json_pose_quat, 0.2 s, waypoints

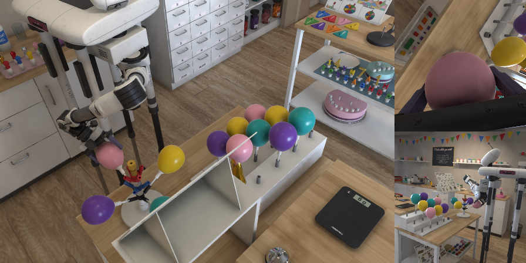R 340 -294 967, 65 24 -72, 44 65 62, 106. Base. Camera 1250 -767 2004, -47 54 -70, 78 63 -5
{"arm": {"position": [0.340, -0.294, 0.967], "rotation": [0.279, 0.338, 0.864, 0.249], "gripper": 0.106}, "base": [0.000, 0.000, 0.000]}

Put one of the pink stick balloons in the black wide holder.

{"arm": {"position": [0.354, -0.296, 0.957], "rotation": [0.276, 0.339, 0.864, 0.249], "gripper": 0.101}}
